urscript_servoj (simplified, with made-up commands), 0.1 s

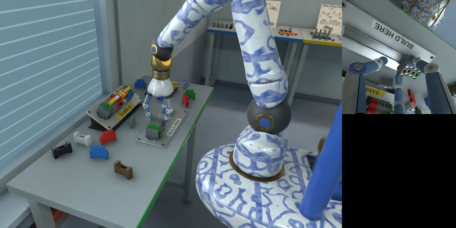R joints 15 17 -12 120 6 43 -114, 404 -159 69, 1 1 -100, 12 99 1, 46, tips 0 -37 146, 24 13 148, -26 13 149. Torso joints 508. Base. Camera 185 648 551, 19 -85 -49, -97 -23 4
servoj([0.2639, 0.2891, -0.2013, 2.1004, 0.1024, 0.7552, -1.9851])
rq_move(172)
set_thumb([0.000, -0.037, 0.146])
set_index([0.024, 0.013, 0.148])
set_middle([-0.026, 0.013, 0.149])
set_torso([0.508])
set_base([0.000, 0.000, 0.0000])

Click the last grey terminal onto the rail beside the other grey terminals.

servoj([0.2630, 0.2955, -0.1980, 2.1096, 0.1067, 0.7399, -1.9845])
rq_move(198)
set_index([0.019, 0.012, 0.147])
set_middle([-0.020, 0.012, 0.147])
set_base([0.000, 0.000, -0.0001])
